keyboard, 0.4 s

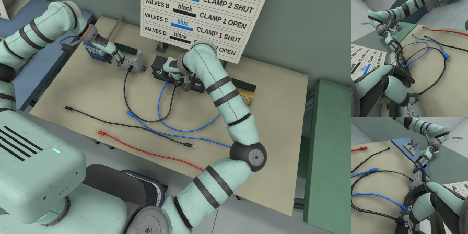R -16 558 367, 0 100 0, -83 0 55, 25, tips 13 20 104, 20 58 105, 5 58 105. L -240 558 450, 0 100 0, -98 0 18, 25, tips 13 -21 105, 20 -58 105, 5 -58 105. Base. Camera 687, 0 93 37, 100 0 0

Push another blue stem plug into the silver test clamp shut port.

R> d60 f3 s50 e16 x1 L> d10 f4 s31 q12 x1
